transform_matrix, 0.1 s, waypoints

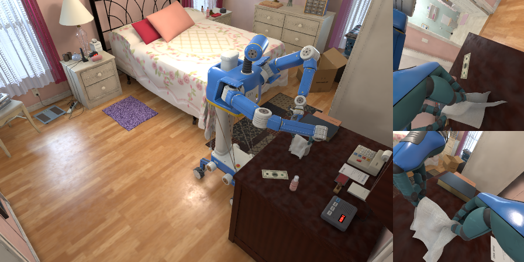R 631 -67 975, -24 -1 -97, -3 100 -1, 0, tips 14 41 122, 21 55 124, 4 57 124. L 525 -63 970, 38 -5 -92, -5 100 -8, 0, tips 13 -41 125, 16 -53 126, 6 -45 63. Base. Camera 1011 -1387 2121, -55 51 -66, 69 72 -2
right matrix: -0.970 -0.027 -0.242 0.631 -0.025 1.000 -0.014 -0.067 0.243 -0.007 -0.970 0.975; gripper: 0.000; thumb: 0.014 0.041 0.122; index: 0.021 0.055 0.124; middle: 0.004 0.057 0.124
left matrix: -0.923 -0.046 0.382 0.525 -0.072 0.996 -0.053 -0.063 -0.378 -0.077 -0.923 0.970; gripper: 0.000; thumb: 0.013 -0.041 0.125; index: 0.016 -0.053 0.126; middle: 0.006 -0.045 0.063
base: 0.000 0.000 0.000

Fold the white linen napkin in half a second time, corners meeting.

right matrix: -0.968 -0.036 -0.248 0.632 -0.025 0.999 -0.044 -0.068 0.249 -0.036 -0.968 1.001; thumb: 0.017 0.049 0.119; index: 0.020 0.049 0.121; middle: 0.004 0.054 0.123
left matrix: -0.918 -0.044 0.393 0.526 -0.069 0.997 -0.048 -0.067 -0.390 -0.071 -0.918 0.994; thumb: 0.016 -0.059 0.118; index: 0.019 -0.034 0.119
